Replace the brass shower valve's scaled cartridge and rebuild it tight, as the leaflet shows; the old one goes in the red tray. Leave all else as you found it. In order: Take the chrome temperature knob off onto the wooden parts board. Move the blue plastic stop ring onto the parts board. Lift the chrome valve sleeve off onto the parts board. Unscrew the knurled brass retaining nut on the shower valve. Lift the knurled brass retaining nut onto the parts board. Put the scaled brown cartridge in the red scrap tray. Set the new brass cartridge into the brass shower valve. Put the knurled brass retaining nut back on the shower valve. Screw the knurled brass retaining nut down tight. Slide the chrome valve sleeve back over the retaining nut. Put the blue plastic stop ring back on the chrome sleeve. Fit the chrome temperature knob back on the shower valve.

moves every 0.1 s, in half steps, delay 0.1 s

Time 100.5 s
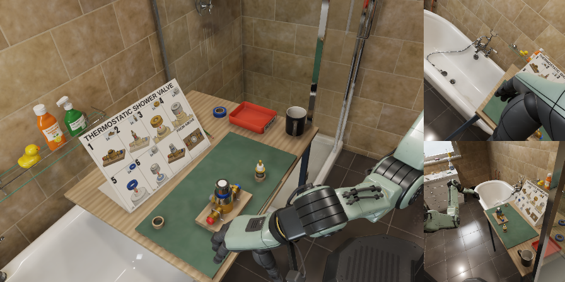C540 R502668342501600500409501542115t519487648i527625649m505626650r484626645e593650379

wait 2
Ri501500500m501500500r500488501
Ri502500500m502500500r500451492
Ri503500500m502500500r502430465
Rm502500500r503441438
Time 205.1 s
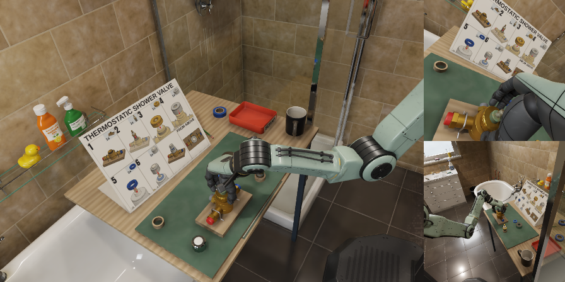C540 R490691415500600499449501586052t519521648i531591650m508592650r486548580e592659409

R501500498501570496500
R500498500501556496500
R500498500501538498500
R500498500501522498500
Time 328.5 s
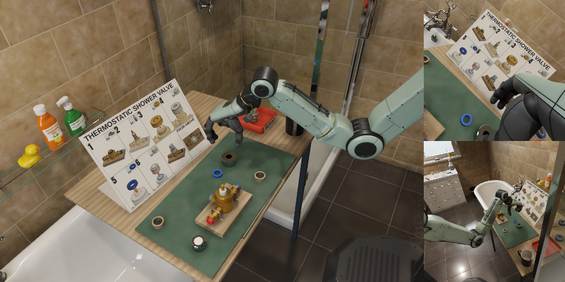C540 R495675459501600499410501543066t519514649i531599650m508599650r487548579e596662433

R506540552
R504564530502500501500
R502576513
R501580502
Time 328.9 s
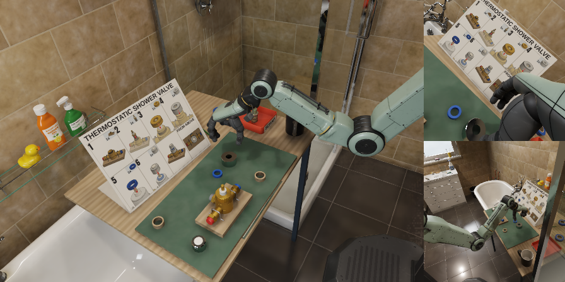C540 R496686469501600500410501543066t519514649i531599650m508599650r487548579e600663437

R501576498500498500500
R501572498
R500560500
R501546498
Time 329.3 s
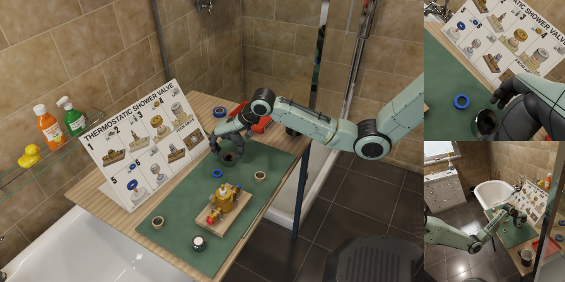C540 R496702470502600499409502542066t519514649i531599650m508599650r487548579e604666436

R501528498
R501516498
R500506500
hold
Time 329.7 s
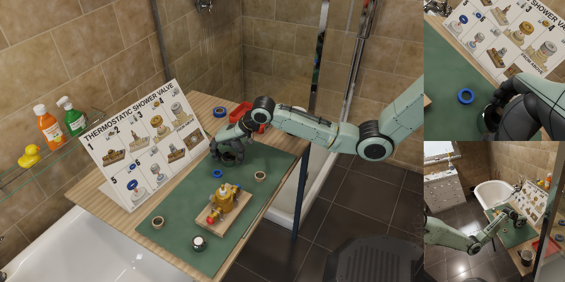C540 R496708469501600500409501542066t519514649i531599650m508599650r487548579e606667435

hold
Rt500503500i500498500m500499500
Rt500506500i500495500m500495500
hold
Rt500504500i500495500m500495500
Rt500499500i500495500m500495500
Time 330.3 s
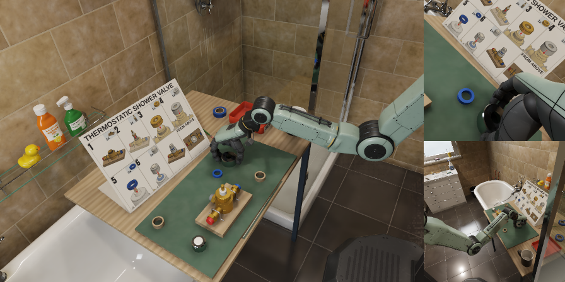C540 R496708469501600500409501542058t519518649i531595650m508595650r487548579e606667435

Ri500495500m500495500
Ri500494500m500499500
Ri500494500m500502500
Rt500501500i499499500m501500500
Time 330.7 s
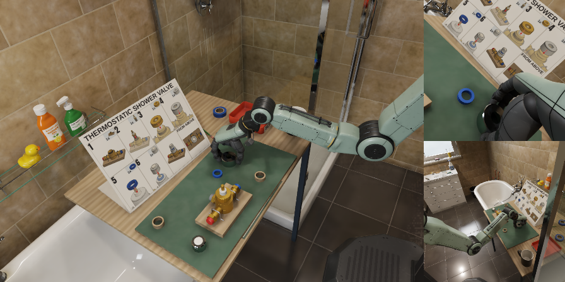C540 R496708470501600500409501542054t519517649i531589650m508590650r487548579e606667435

Rt501511499i499497499m500495499r500500499
Rt502520497i499493498m500490498r500500496
Rt502525496i499489498m499489498
Rt501523496i499488498m500490497r500500496
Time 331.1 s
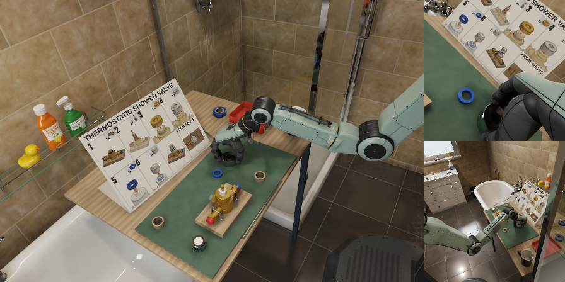C540 R496708469501600500409501542050t519519649i531588650m508589649r487548578e606667435

Rt501524496i499487498m500488497r500500497
Rr500500497
Rr500501497
hold
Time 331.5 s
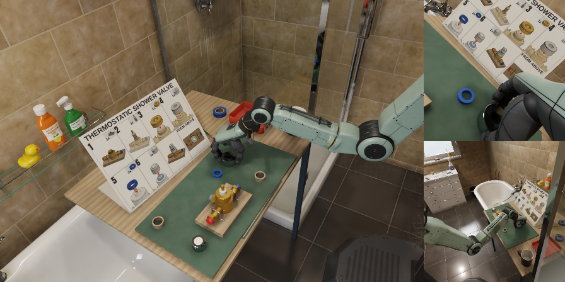C540 R496708470501600500409501542049t519520649i531587650m509589650r487548573e606667435

Rr500501497
R500496500
R502488501r500501497
R500478500
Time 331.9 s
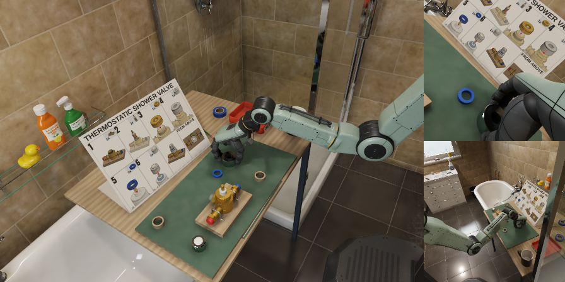C540 R496707469501600500409501542049t519520649i531587650m509589650r486550570e606667435

R500470500
R500460500t503524495r500502499
R500452500
R500442500
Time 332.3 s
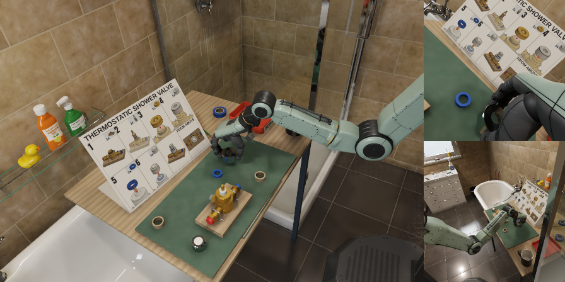C540 R496701470501600500409501542049t519520649i531587650m509588650r486551568e605666435

R500434500
R500430500
R501428498
R499432489
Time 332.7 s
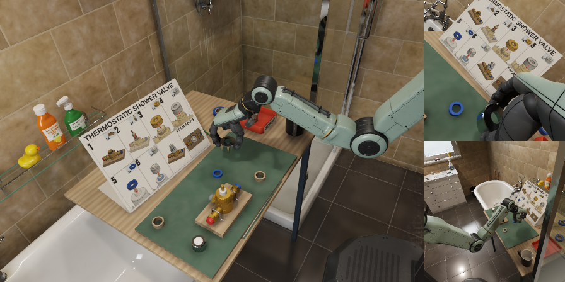C540 R496687470501600500409501542049t520520649i531587650m509589650r486552567e601664437

R496438476
R494460455
R493480438
R491490429
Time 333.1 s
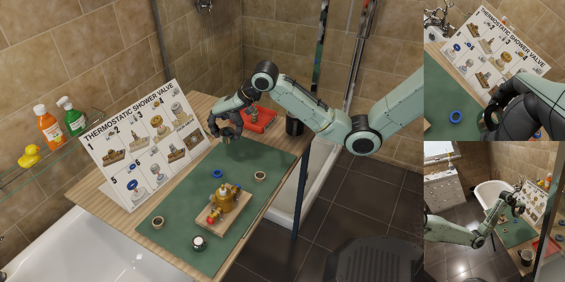C540 R495674464501600500409501542049t520520648i531587650m509589650r486552567e596661436

R491494429
R493494431
R493494429
R491494429
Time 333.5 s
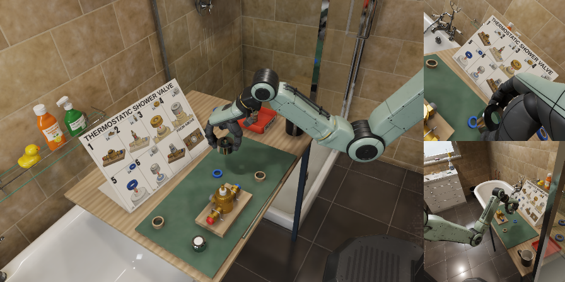C540 R494673448501600500409501542049t520520648i531587650m509589650r486552567e595661429

R492494427
R493494429
R493494429
R493494429
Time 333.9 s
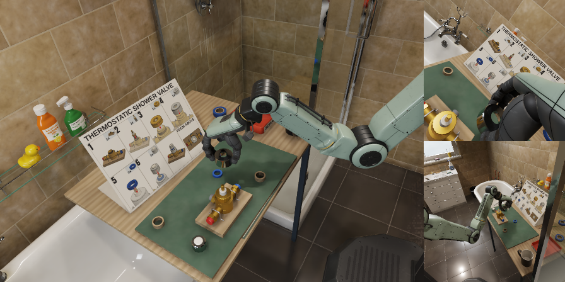C540 R492671432501600500409501542049t520520648i531587650m509589650r486552567e594661422

R493498431
R494514442
R495532459
R498544479
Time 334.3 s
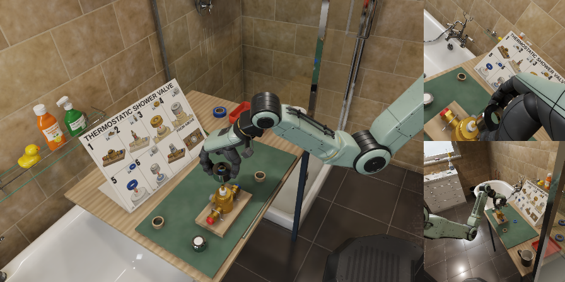C540 R490672418501600500409501542049t520520648i531587650m509589650r486552567e592660416

R500544494
R502538501
R502528501
R500516500
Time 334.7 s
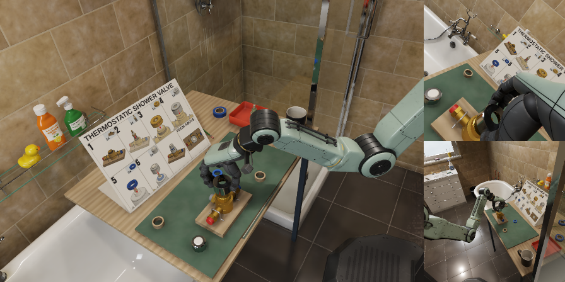C540 R490682415501600500409501542049t520520648i531587650m509589650r486552567e596662415

R498510499
hold
hold
hold
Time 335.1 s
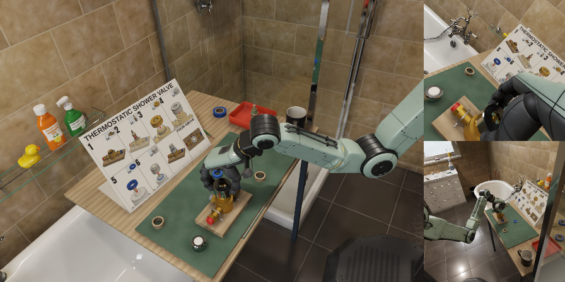C540 R489684415501600500409501542049t520520648i531587650m509589650r486552567e597663415

R502500501
R502502501
R502504499
R501506498
R500508500
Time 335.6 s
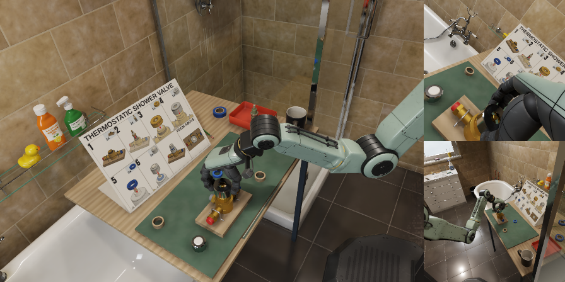C540 R490685415501600500409501542049t520520648i531587650m509589650r486552567e597663415

R500508500
R500506500
R500506500
R500506500
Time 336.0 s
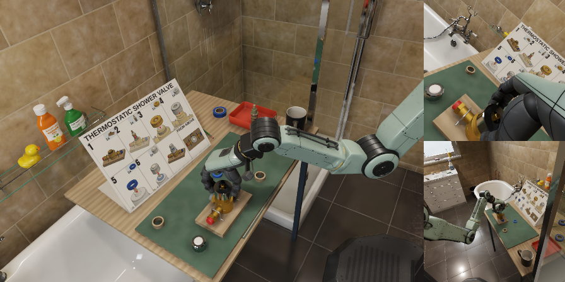C540 R490687415501600500409501542049t520520648i531587650m509589650r486552567e598663415

R500506500
R500508500
R500508500
R500506500t501524496i498487497
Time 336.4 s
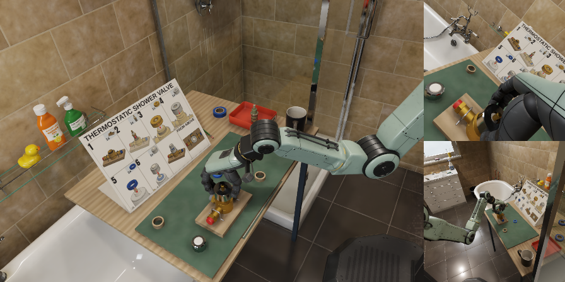C540 R490688415501600500409501542049t520520648i531587650m509589650r486552567e599664415

R500506500
R500508500
R500508500
R502506501
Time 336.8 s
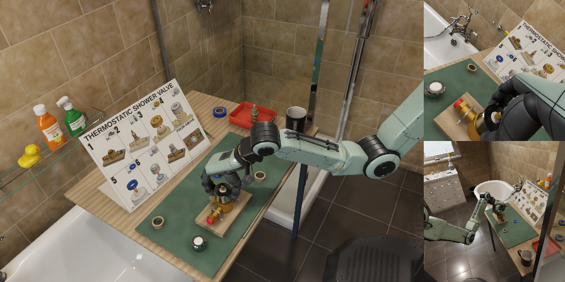C540 R490690415501600500409501542049t519520649i531587650m509588650r486552567e599664415

R502504501
hold
R500504500
hold
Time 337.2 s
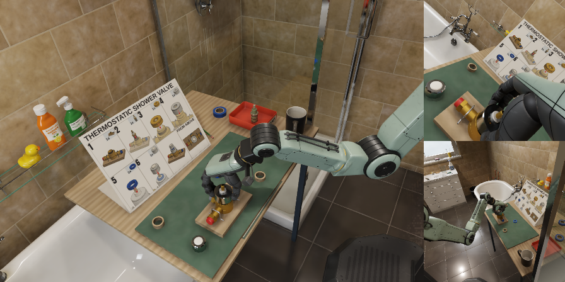C540 R490691415501600500409501542049t519520649i531587650m509588650r486552567e599664415

R499502502
R500502500
R500502500
R502504501
